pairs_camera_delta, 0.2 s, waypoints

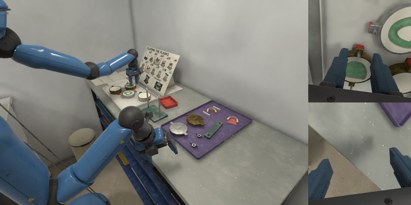R 30 193 616, 43 65 63, 90 -38 -22, 94. L -152 -147 1230, -4 77 64, -83 33 -45, 38. Base. Camera 580, -6 -85 -52

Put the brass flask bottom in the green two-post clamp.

L: position x=-1 y=+14 z=+12 | base forward=+0 left=+0 turn_left=+0.0
